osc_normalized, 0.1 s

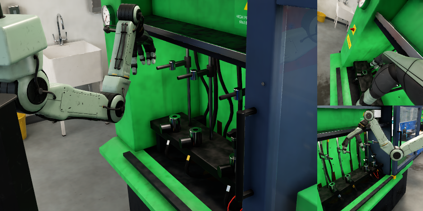R 751 -76 1377, 0 0 -100, 100 0 0, 115, tips 19 -13 148, 27 125 149, 5 126 150, -16 126 145. Camera -681 -597 1826, 88 28 -38, 28 -96 -6

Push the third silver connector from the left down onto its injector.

[0.000, -0.001, -0.001, -0.001, 0.001, 0.000, -1.00, 0.000, 0.000, 0.000, 0.000, 0.000, 0.000, 0.000, 0.000, 0.000, 0.000, 0.000, 0.000]
